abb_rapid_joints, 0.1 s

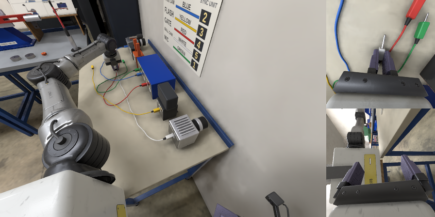R joints 33 19 -32 124 115 -84 31, 307 -11 881, -60 78 -19, 34 4 -94, 94. L joints 97 115 -92 77 76 -87 56, 147 846 820, -2 21 -98, 100 7 -1, 13. Torso joints 128. Base. Head 69 52. Camera 187 70 1271, 22 58 -78, 93 -36 0
T_ROB_R: MoveAbsJ [32.9,18.7,-31.9,123.7,115.3,-84.3,30.6], vmax, fine, tool0;
T_ROB_R: g_MoveTo 94.0;
T_ROB_L: MoveAbsJ [96.6,114.9,-91.7,77.5,76.0,-87.0,56.2], vmax, fine, tool0;
T_ROB_L: g_MoveTo 12.7;
Set_torso [128.4];
Set_base [0.0,0.0,0.0];
Set_head [68.8,51.6];

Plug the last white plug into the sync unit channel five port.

T_ROB_L: MoveAbsJ [96.4,114.9,-90.8,77.4,76.1,-87.6,54.7], vmax, fine, tool0;
T_ROB_L: g_MoveTo 0.0;
Set_base [0.1,0.0,0.0];
Set_head [68.7,51.6];
